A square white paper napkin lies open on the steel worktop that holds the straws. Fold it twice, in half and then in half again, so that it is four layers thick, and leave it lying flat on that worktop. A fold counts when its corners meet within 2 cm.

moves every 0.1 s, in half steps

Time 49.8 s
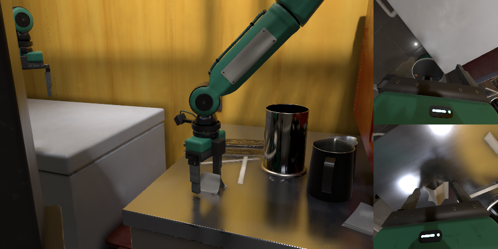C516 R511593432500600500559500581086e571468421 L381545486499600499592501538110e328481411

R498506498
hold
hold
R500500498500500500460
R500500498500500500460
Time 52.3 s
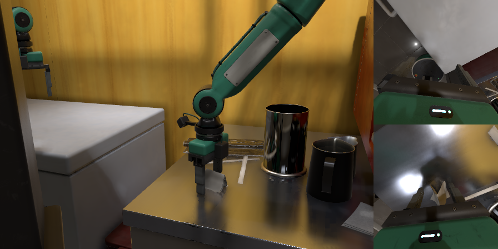C516 R514593430499600499559501581066e572467420 L381545487499600499592501538110e328481411

R523496482
hold
R498498498
hold
R500498498500500498460
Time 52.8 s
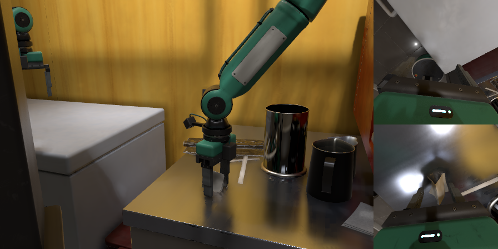C516 R517593428499600499559501581066e573465420 L381545486499600499592501539110e328481411

R500498498500500498460
R500498496502500500460
R500498496502500500490
R500498498500500500492
R498498498500500500490
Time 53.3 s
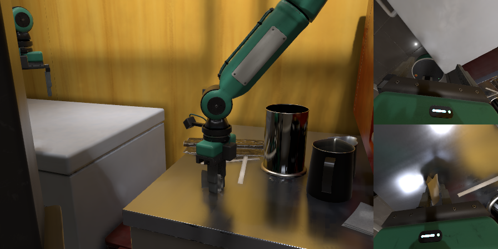C516 R517593428500600500559501581023e573465420 L381545486499600499592501538110e328481411

R500498498500500500490
R500498498500500500495
R500498498500500500493
R500498498500500500495
R500498498500500500540
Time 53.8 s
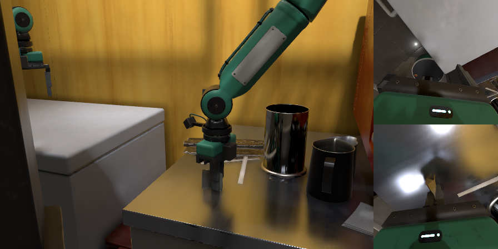C516 R517593428500600499559501581003e573465420 L381545486499600499592501538110e328481411

R498498498500500500540
R498498496500500500540
R498498496500500500540
hold
R500498498
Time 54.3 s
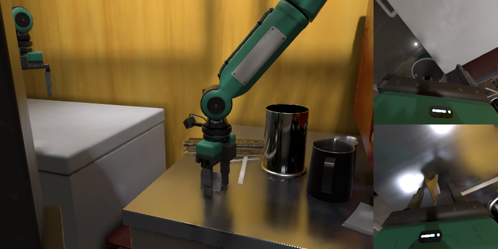C516 R517593428499600499559501581066e573465420 L381545486499600499592501538110e328481411

R498490500
R496470500
R490452503
R485446507
R485454507
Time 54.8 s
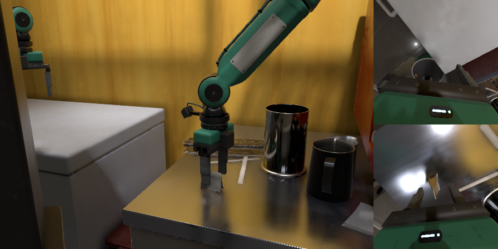C516 R515585429500600499559501581066e574459421 L381545486499600499592501538110e328481411

R490474505
hold
hold
hold
R488506479
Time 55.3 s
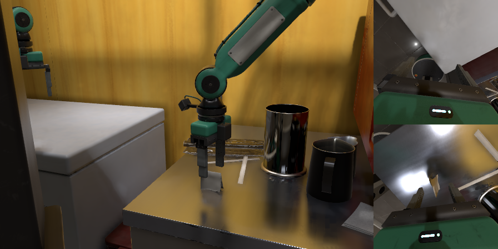C516 R514582430500600499559501581066e575457421 L381545486499600499592501538110e328481411

R477512462
R473508458
R473502462
R475498464
R475498464
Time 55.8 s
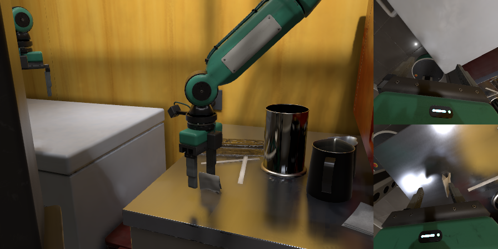C516 R507584420499600499559501581066e574463419 L381545486499600499592501539110e328481411

R475498466
R477498468
R486498479
hold
hold
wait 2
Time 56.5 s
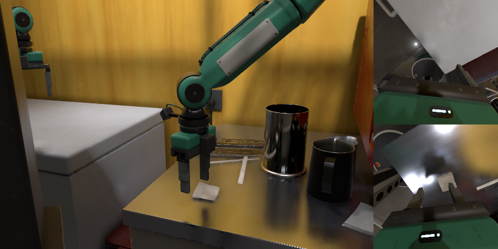C516 R503584415499600499559501581066e573467418 L381545486499600499592501538110e328481411

R508498525500488500460
R514500549500476500460
R516508555500472500460
R513516541500474500460
R508524523502484500475
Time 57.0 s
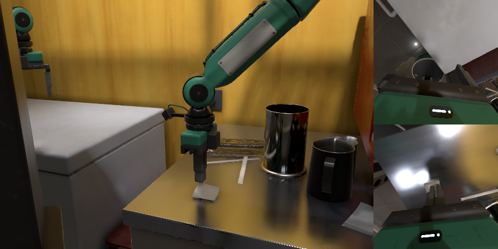C516 R507586426500600499542501591000e572465421 L381545487499600499592501538110e328481411

R502528506
R500528498
R500524498
R498518498
R500514498
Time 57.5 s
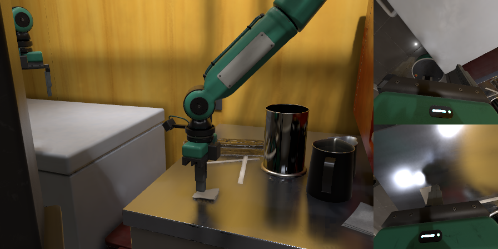C516 R507593427500600500541501591000e571470420 L381545486499600499592501539110e328481411

R500508498
R500506498
R500496498
R500482498500500500500
R500464498
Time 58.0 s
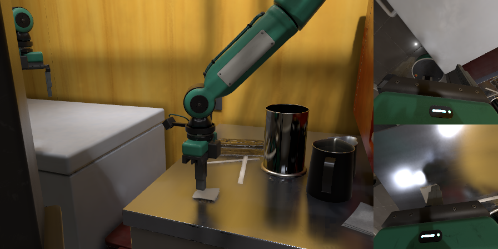C516 R507591427500600499541501591000e571469420 L381545487499600499592501538110e328481411

R498454498
R498468496
R498486496
hold
hold
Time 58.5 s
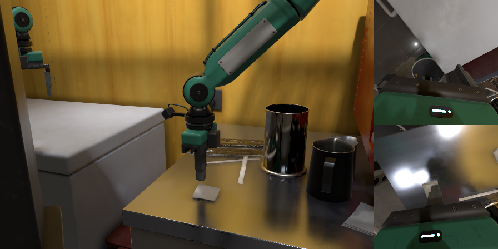C516 R507585427500600500541501591000e572465421 L381545486499600499592501539110e328481411

hold
hold
R527502484
R550508470
R544518474
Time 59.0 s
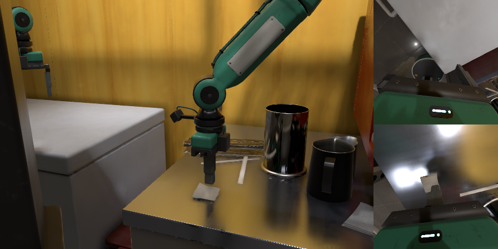C516 R514587423500600499541501591000e574462420 L381545486499600499592501538110e328481411

R519526486
R504526496
R500520498
R500516498
R500514496
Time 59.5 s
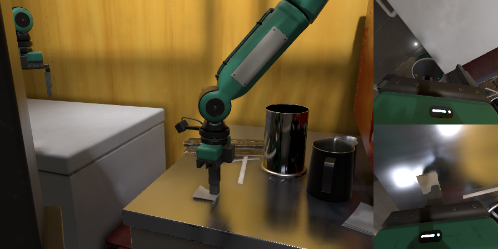C516 R515593423500600499541501591000e573466419 L381545486499600499592501538110e328481411

hold
hold
R500496498
R498482496
R486462497
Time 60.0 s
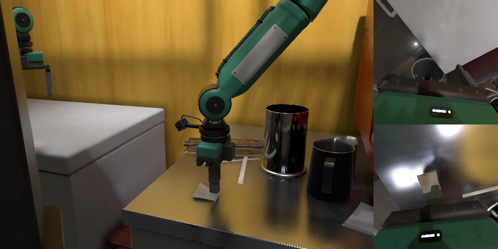C516 R515591422500600499541501591000e573465419 L381545487499600499592501538110e328481411

R476448498
R480462500
R490484499
hold
hold
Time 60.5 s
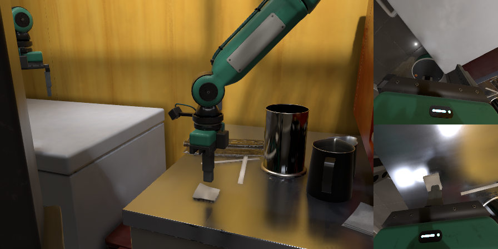C516 R511585423500600499541501591000e574461420 L381545486499600499592501538110e328481411

hold
hold
R485504507
R473512516
R477522514
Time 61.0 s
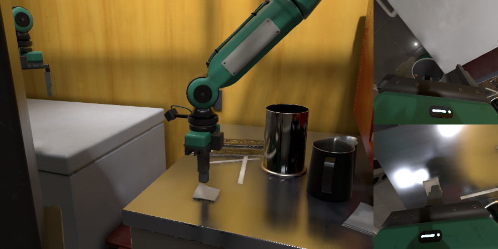C516 R508587425500600500541501591000e573464420 L381545486499600499592501539110e328481411

R489528507
R494526502e488524505
R498522498e490516507
R498518498
R500516498
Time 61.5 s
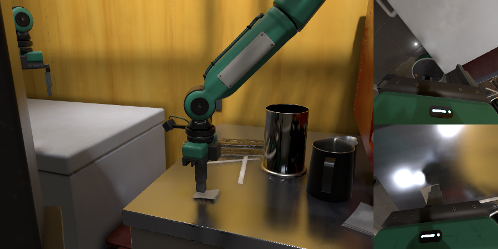C516 R507593426500600499541501591000e570470421 L381545486499600499592501538110e328481411

R500508498
R500506498
R500496498
R498482498
R490458497
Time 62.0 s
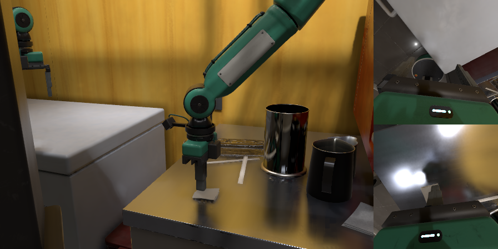C516 R507591426500600499541501591000e571469421 L381545487499600499592501538110e328481411

R482444495
R484460495
R494484496
hold
hold
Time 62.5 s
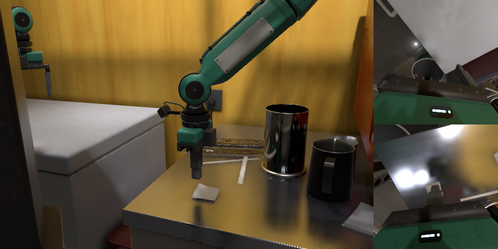C516 R505584426500600500541501591000e572465422 L381545486499600499592501539110e328481411

hold
hold
R496474496500500500540
R491448493500500500540
R483430483500500500540
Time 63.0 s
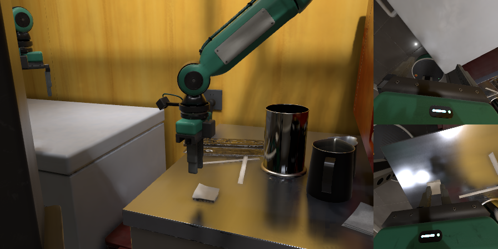C516 R504577425500600500541501591034e573462422 L381545486499600499592501538110e328481411

R470428474500500500540
R466444471500500500540
R466468471500500500540
R479486482500500500529
hold
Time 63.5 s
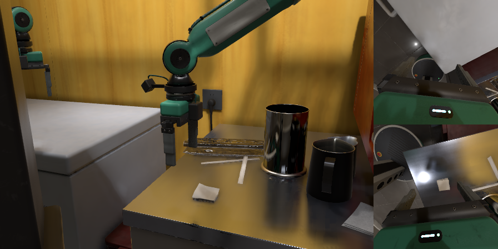C516 R497567420499600500541501591110e574460422 L381545486499600499592501538110e328481411

R498498496
hold
hold
hold
hold
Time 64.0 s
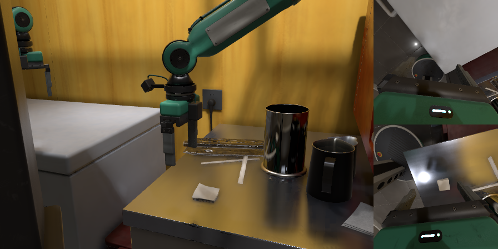C516 R496567420499600499541501591110e574460422 L381545486499600499592501538110e328481411

hold
hold
hold
R500498498
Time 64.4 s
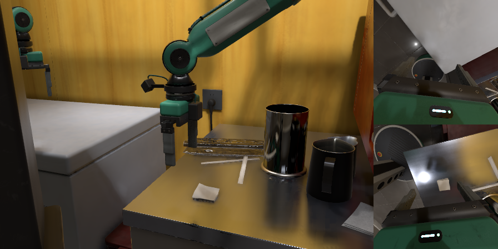C516 R496567420499600499541501591110e574460422 L381545486499600499592501538110e328481411

done
